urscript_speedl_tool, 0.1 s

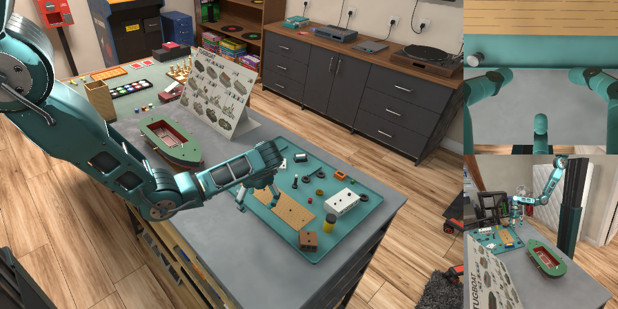R 68 671 609, 0 100 0, 18 0 -98, 73, tips 0 -45 153, 39 22 153, -39 22 153. Base. Camera 1586, 0 63 78, 100 0 0

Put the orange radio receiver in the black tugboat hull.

speedl(in_tool([-0.012, -0.011, 0.077, -0.01, -0.01, 0.08]), a=5)
rq_move(129)
set_thumb([0.000, 0.000, 0.000])
set_index([0.000, 0.000, 0.000])
set_middle([0.000, 0.000, 0.000])
set_base([0.000, 0.000, 0.00])
